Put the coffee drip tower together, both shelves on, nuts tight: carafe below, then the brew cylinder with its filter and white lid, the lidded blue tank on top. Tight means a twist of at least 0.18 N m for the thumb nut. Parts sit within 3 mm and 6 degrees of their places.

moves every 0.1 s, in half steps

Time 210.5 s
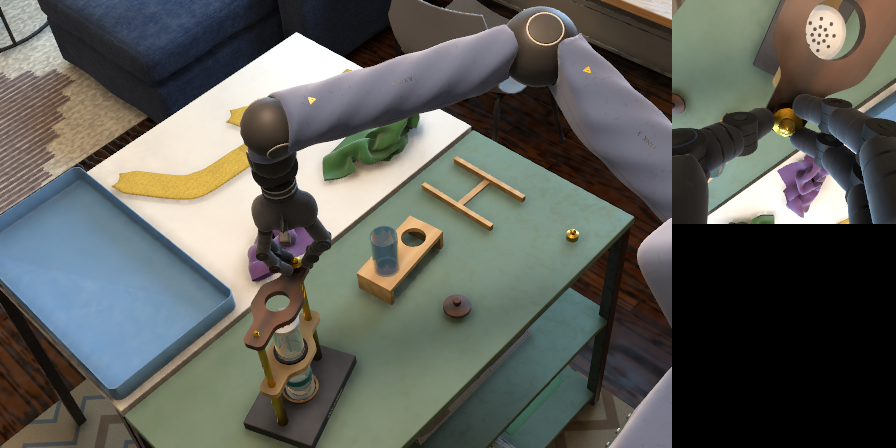C547 R445812516500600500400500504014t500480676i515517678m485517678e549721536

R496506500500534500500t500518493i500488496m500486495
R496506500500534500500t500519492i500487495m500485494
R496504500500534500500
R496504500500534500500
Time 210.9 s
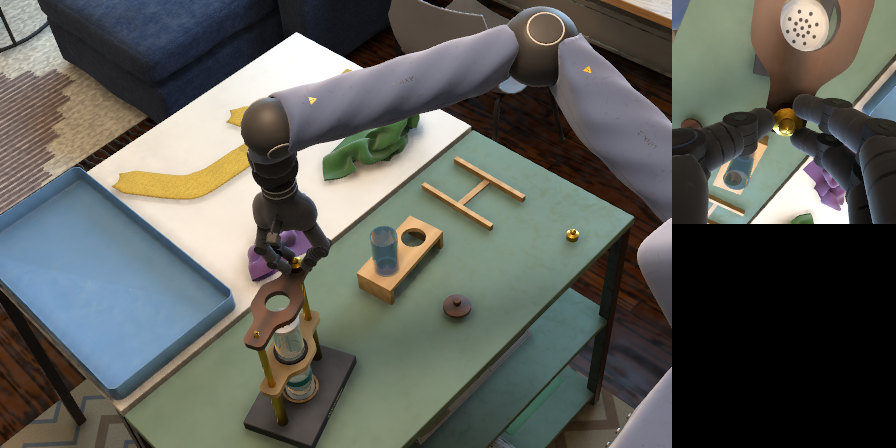C547 R445812516500600500404500529014t500480676i515517678m485517678e549721536

R496506500498534499500t500517493i500489496m500487495
R496506500498534499500t500514495i500492497m500489496
R496506500500532500500i500491497m500488496
R496506500501520498500t500516493i500489496m500486495
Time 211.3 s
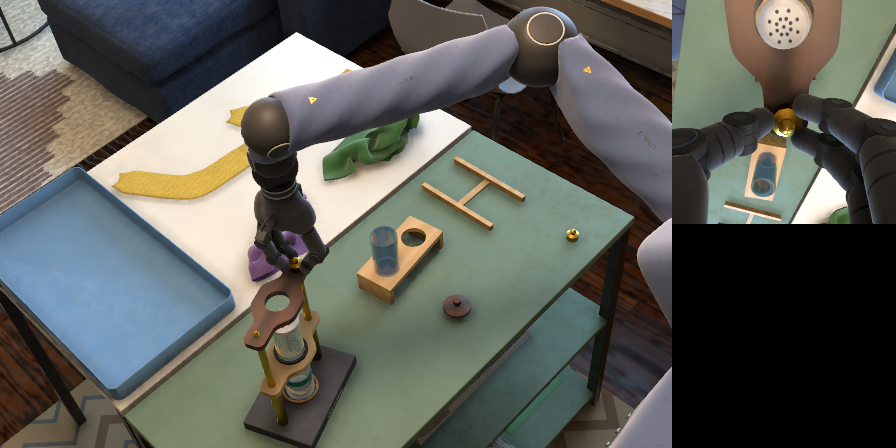C547 R445812516500600500414500551014t500480676i515517678m485517678e549722536

Rt500518492i500488495m500485494
Rt500519492i500488495m500484494
hold
Re512480498
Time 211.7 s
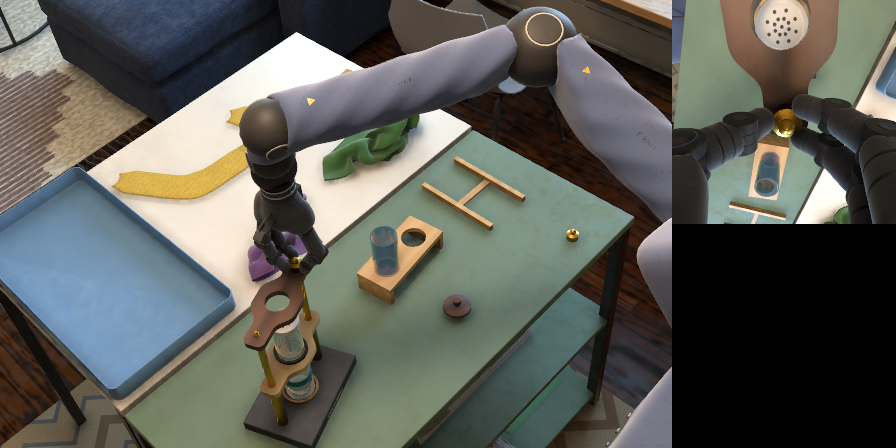C547 R445812516500600500414500552014t500480676i515516677m485517678e549721536

R497504501500506500500
R497504503500512500500e512476496
R497504503500514500500e511474494
R497504501500514500500e511472494
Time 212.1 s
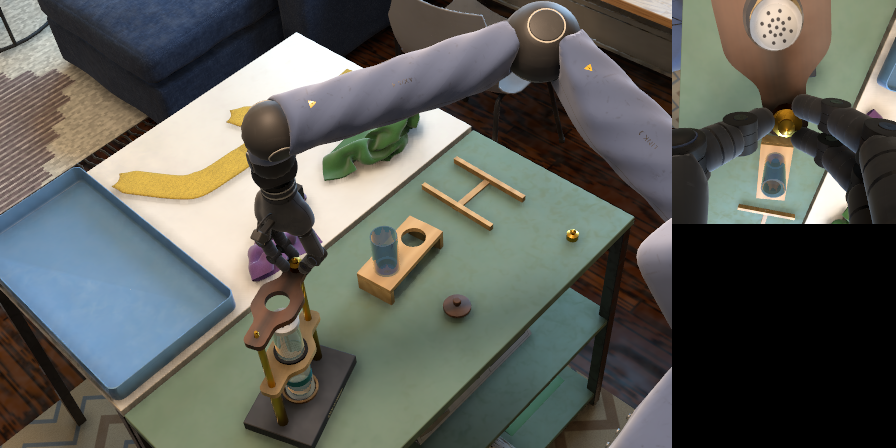C547 R445812516500600500419500558013t500480676i515516677m485517678e549718534

R497504503498514499500e510476496
R497504503498514499500e510476496
R497504501500514500500e511474494
R497504501500512500500
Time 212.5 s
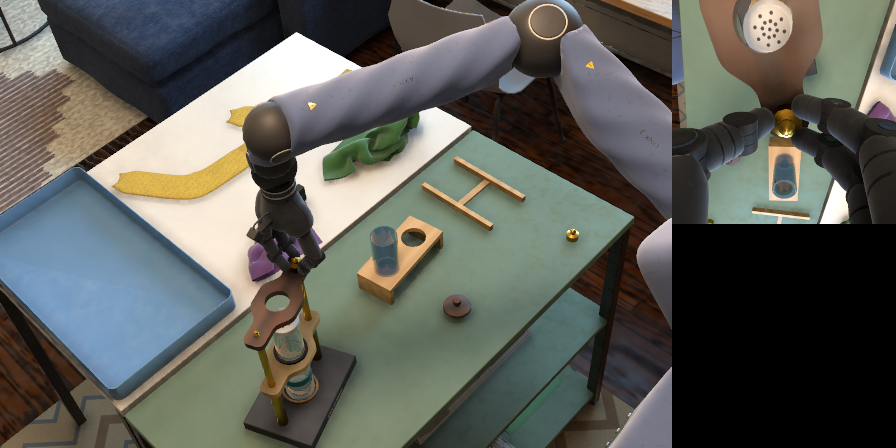C547 R445812516500600500425500566013t500481676i515516677m485517678e550714533

R497504501500508500500e510482497
hold
hold
hold
Rt500510496i500495498m500491497
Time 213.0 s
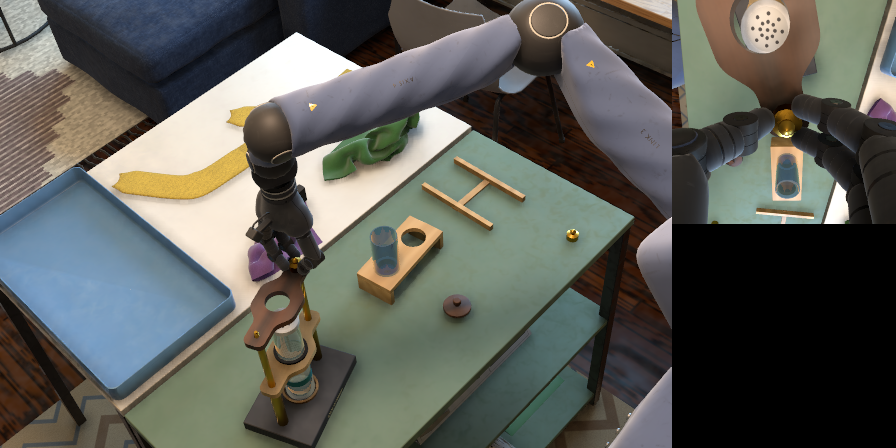C547 R445812516500600500426500567013t500481676i515516677m485517678e550713532

Rt500501500i500499500m500499500e509480495
Rt500498500i500501500m500501500
Rt500497500i500503500m500503500
Rt500497500i500504500m500503500
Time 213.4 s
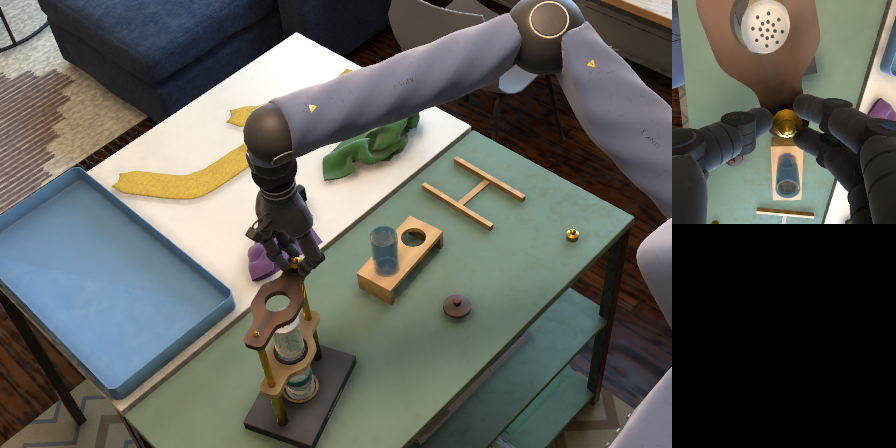C547 R445812516500600500426500568018t500478676i515518678m485520678e550712531

Rt500492500i500509500m500509500
Rt500491500i500514500m500514500
Ri500511500
Rt500496500i500506500m500505500
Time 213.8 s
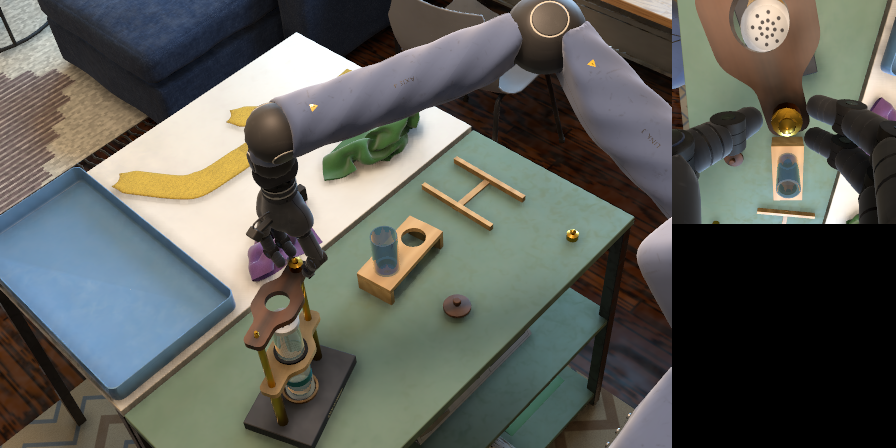C547 R445812516500600500426500568039t500469677i515530678m485531678e550712531

Ri500501500
Rm500498500
R497502501
R497500501
R497496501
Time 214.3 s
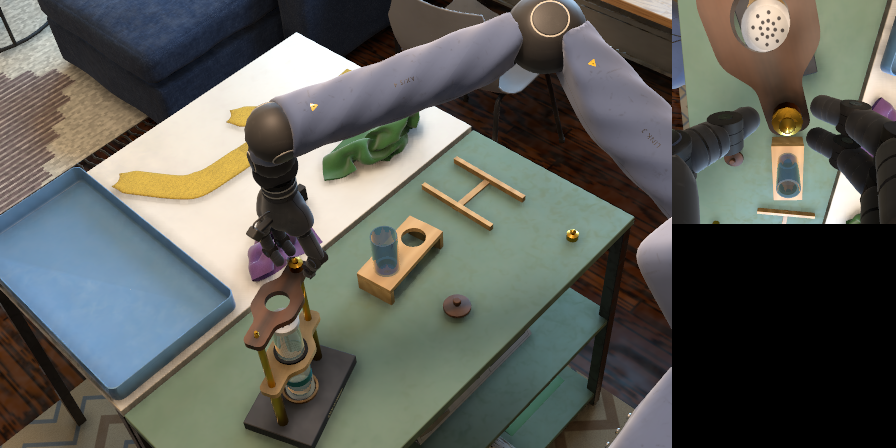C547 R445812516500600500426500568041t500468677i515531678m485531678e550712531

R496494500500498500500
R495490502500496500500
R497488501501490498500
R497486501501482498500e509470488
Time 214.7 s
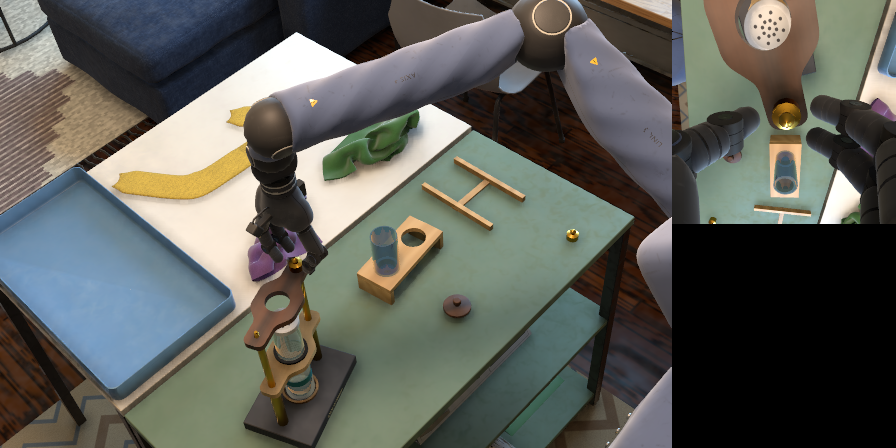C547 R445809516500600500424500565041t500468677i515531678m485531678e551710530

R496486500500474500500e512468487
R497486503498468499500e513468488
R499494504498454499500e512470487
R497498503500434500500
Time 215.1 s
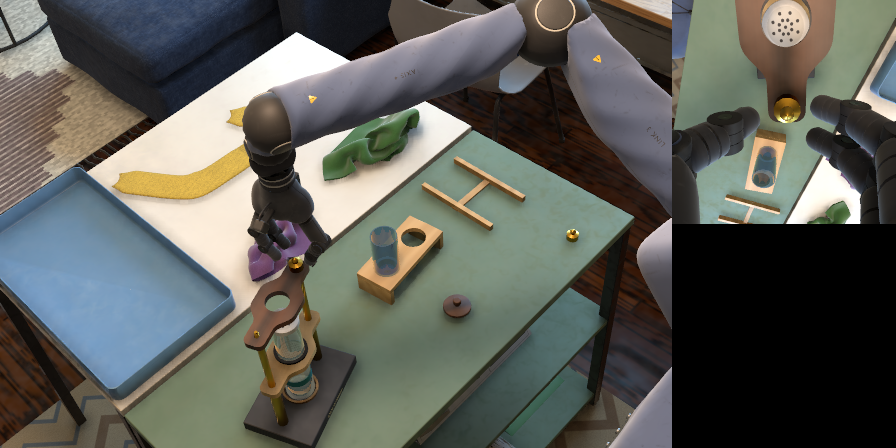C547 R445806516500600500410500543041t500468677i515531678m485531678e551705528

R497504503500422500500
R497504503500418500500e510462480
R495504502500416500500
R495502502500418500500
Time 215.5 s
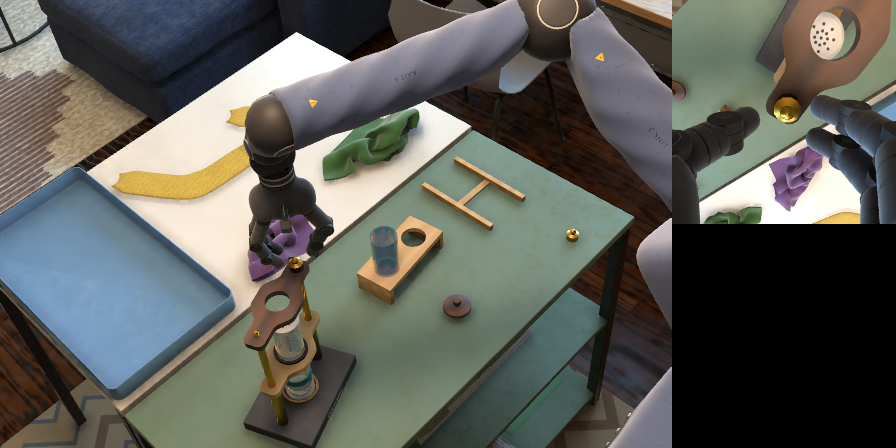C547 R445806517500600500401500484041t500468677i515531678m485531678e551699524

R495502502500418500500e512458477
R496502505500418500500
R495504502500418500500
R495506502500416500500e512460470
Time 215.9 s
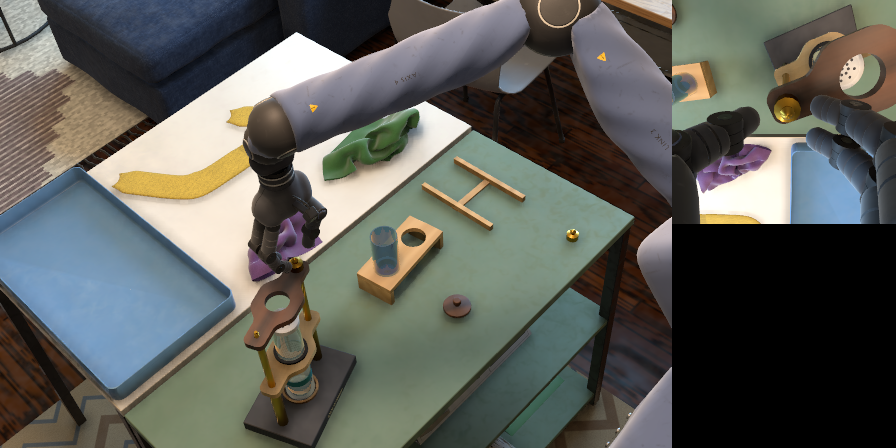C547 R445805517500600500429500429041t500468677i515531678m485531678e551694519

R495504502500416500500
R495502502500418500500
R495502502500418500500
R493502501500418500500e510458465
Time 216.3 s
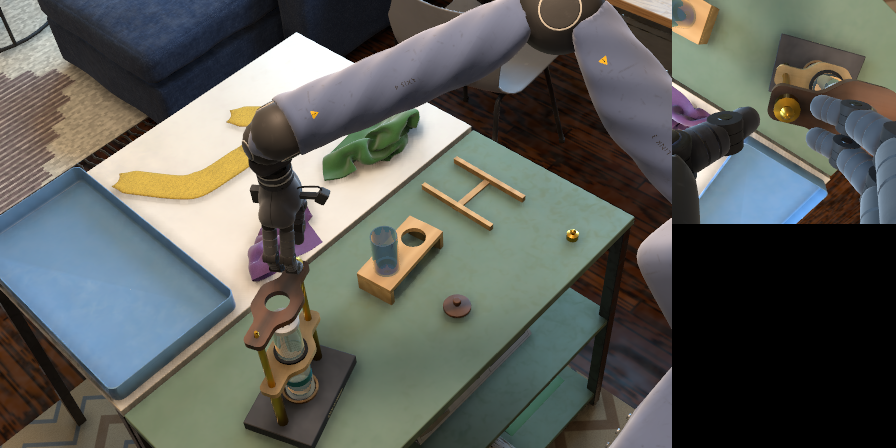C547 R444805517500600501485501401041t500468677i515531678m485531678e551688512

R494504500500418500500
R494504500500418500500
R496504500499418502500e512462464
R496502500499418502500
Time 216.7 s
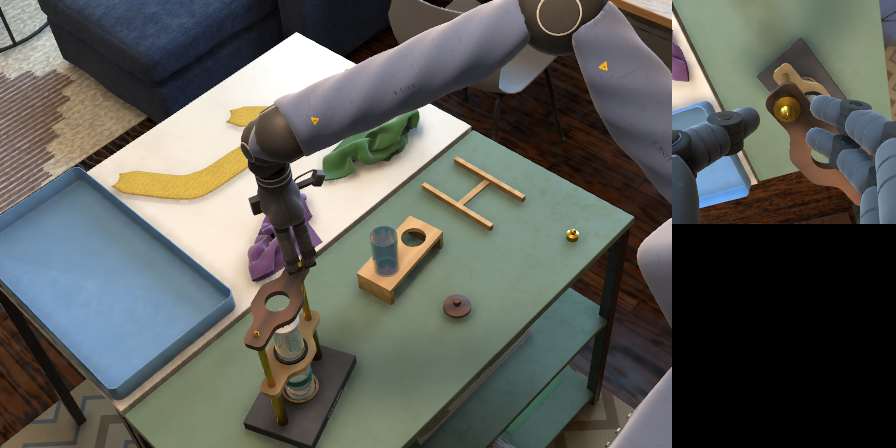C547 R444805517500600500545500411041t500468677i515531678m485531678e550682504

R497506501500428500500e513480488
R497510501500446500500e515498517
R497516503500460500500e516506526
R497516503500466500500e514502514
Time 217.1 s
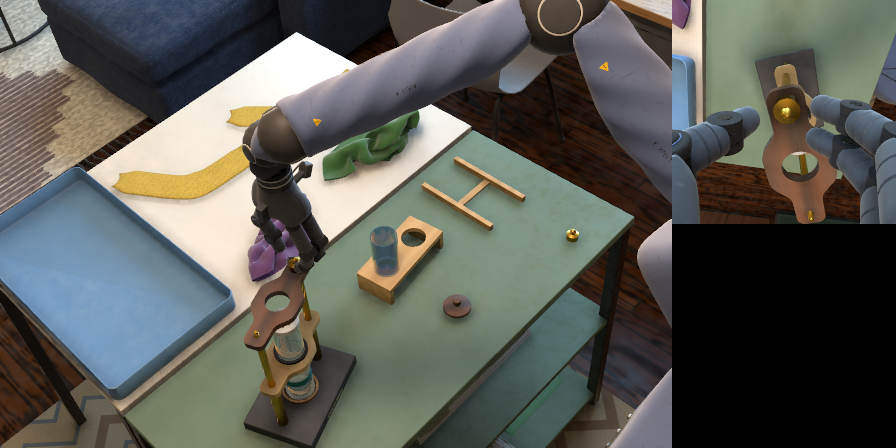C547 R444807517500600500579501439041t500468677i515531678m485531678e550683506

R497518501500472500500e509496504
R496516499500480500500e509494504
R496516499500490500500e509498510
R496516500500496500500e510502513
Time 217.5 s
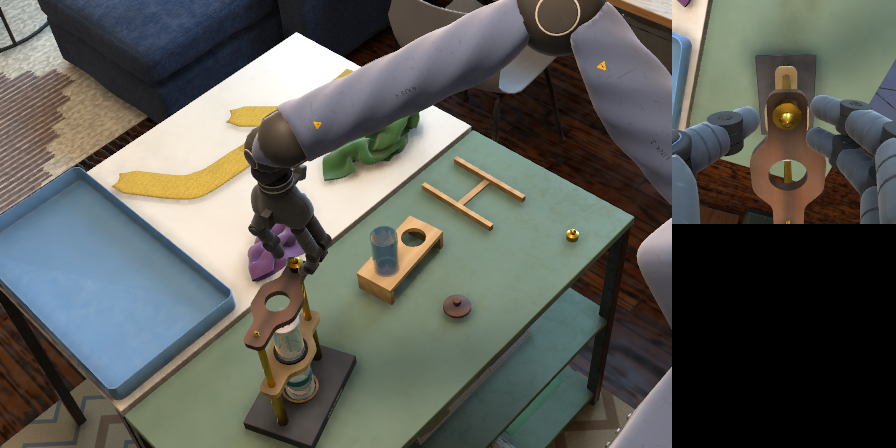C547 R444809516499600500588501452041t500468677i515531678m485531678e550685508

R495512502e509500510
hold
hold
hold
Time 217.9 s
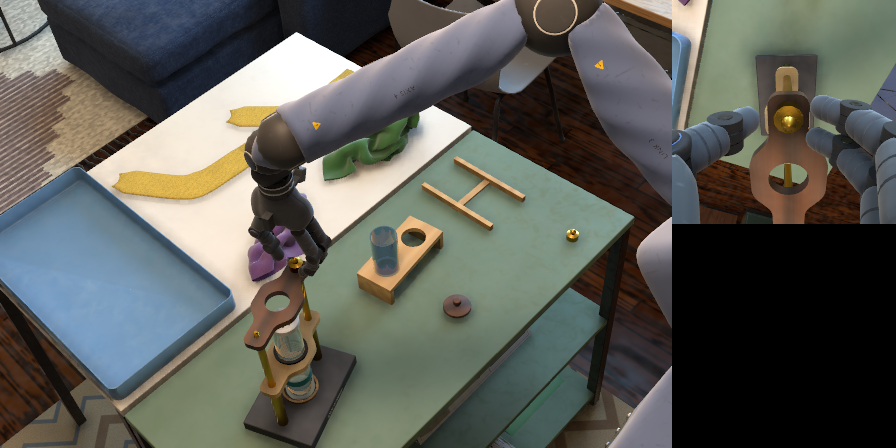C547 R443811517499600500588501453041t500468677i515531678m485531678e549687510

R496506499t500504500i500496500m500496500
R496508500t500505500m500495500
R497510501t500505500i500496500m500495500
Rt500505500i500496500m500495500
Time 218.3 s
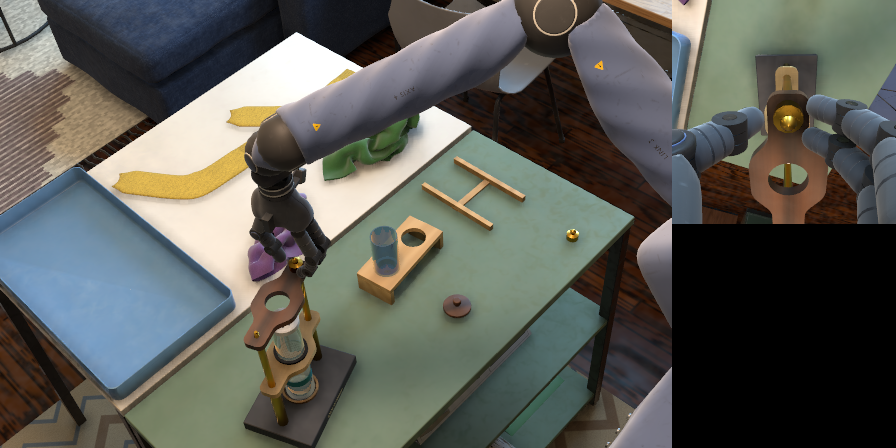C547 R443811516499600500588501452032t500472677i515528678m485527678e549687510

R498506499t500505500i500496500m500495500
Rt500505500i500496500m500495500
R497504501t500505500i500496500m500495500
Rt500505500i500496500m500495500
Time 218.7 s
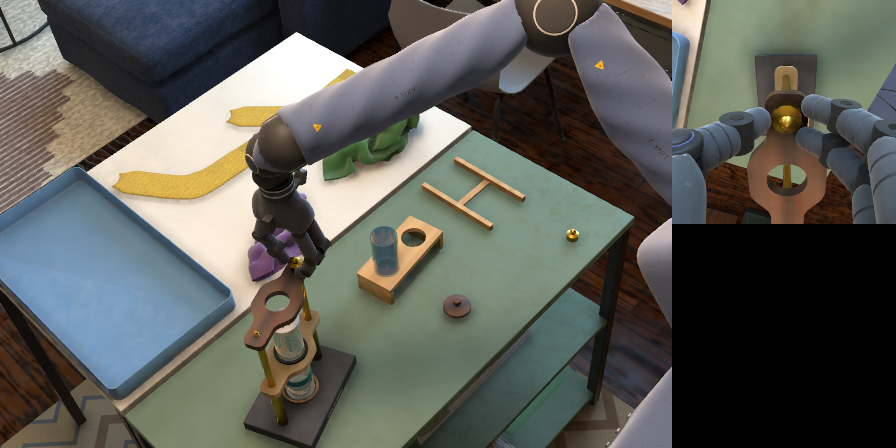C547 R444812516499600500588501452022t500478677i515523678m485521678e549687510

Rt500499500i500496500m500495500
Rt500499500i500496500m500495500
Rt500502499i500501500m500499499
Rt500513496i500494498m500493497
Rt500522491i500487495m500486494
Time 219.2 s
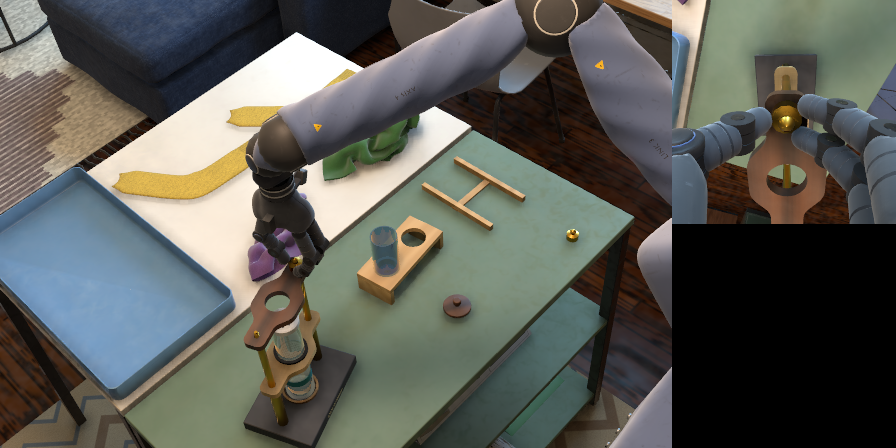C547 R444811516499600500588501452017t500479677i515520678m485518678e549687510

Rt500528487i500480492m500480492
Rt500526488m500481492
Rm500481492
hold
Ri500481492
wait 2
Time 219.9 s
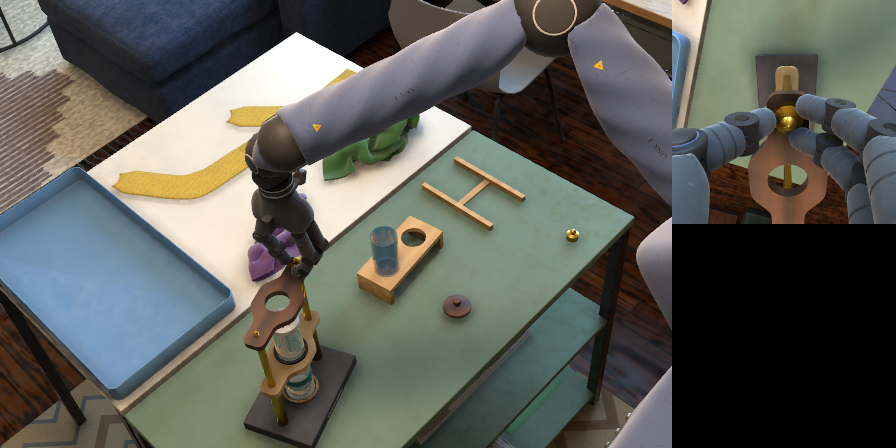C547 R443812516499600500588501453013t500482676i515519677m485516677e549687510

R499504502500506500500
R499504502500512500500
R499504502499514497500
R499504502499514497500
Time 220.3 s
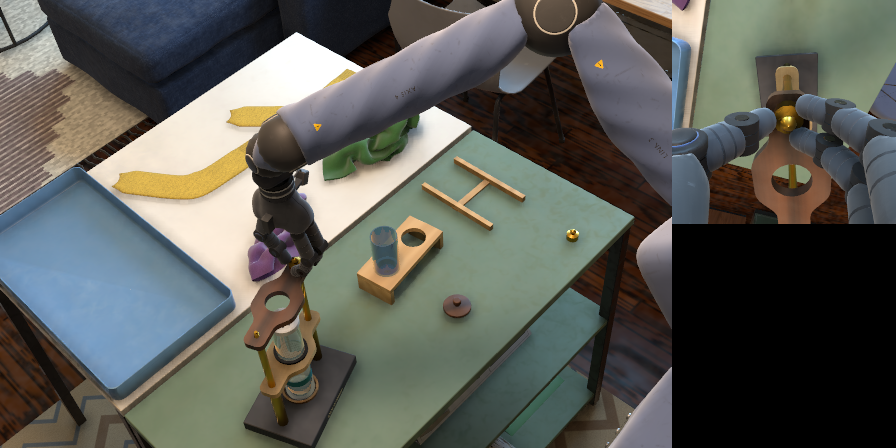C547 R443812516499600500585501447013t500482676i515519677m485516677e549688511

R499504502500514500500
R499504502500514500500
R499504502500514500500
R499504502499514497500
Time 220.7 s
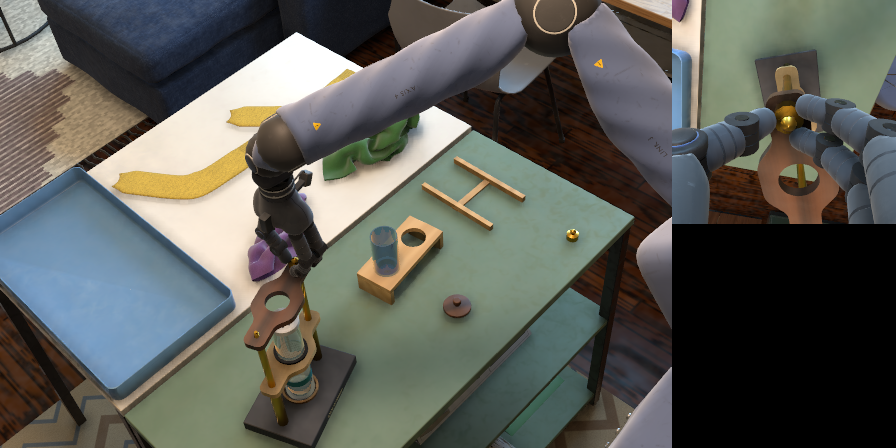C547 R443812516499600501579501439013t500482676i515519677m485516677e550689512

R499504502499516497500
R497504503500516500500
R497502501500514500500
R497502501500514500500
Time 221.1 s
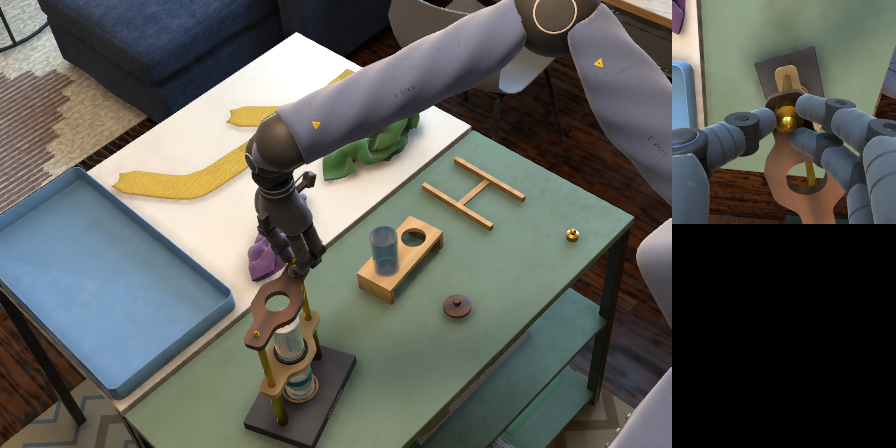C547 R443812517499600501573501431013t500482676i515519677m485516677e550690513

R497504501501514498500
R497502501499514497500
R497502501498512499500
R497504501500508500500
